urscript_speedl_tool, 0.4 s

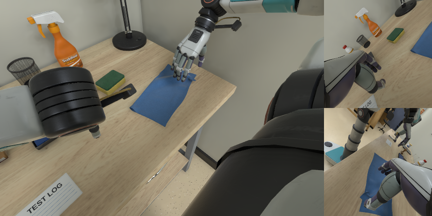R 103 386 482, -1 100 0, -66 -1 -75, 93, tips 16 -8 122, 21 101 120, 4 102 123, -13 103 120, -28 100 99. L -174 355 227, 0 100 0, 67 0 -74, 30, tips 15 -24 122, 21 -69 123, 4 -70 123, -13 -70 120, -28 -72 107. Camera 456, 0 78 63, 100 0 0

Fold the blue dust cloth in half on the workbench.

speedl(in_tool([0.000, 0.000, 0.000, 0.00, 0.00, 0.00]), a=5) # right
rq_move(0) # right
set_thumb([0.000, 0.000, 0.000]) # right
set_index([0.000, 0.000, 0.000]) # right
set_middle([0.000, 0.000, 0.000]) # right
set_ring([0.000, 0.000, 0.000]) # right
set_little([0.000, 0.000, 0.000]) # right
speedl(in_tool([0.180, 0.041, 0.012, 0.00, 0.00, 0.19]), a=5) # left
rq_move(199) # left
set_thumb([0.000, -0.012, 0.000]) # left
set_index([0.000, 0.001, 0.000]) # left
set_middle([0.000, 0.011, 0.000]) # left
set_ring([0.000, 0.009, 0.000]) # left
set_little([0.000, 0.007, 0.000]) # left
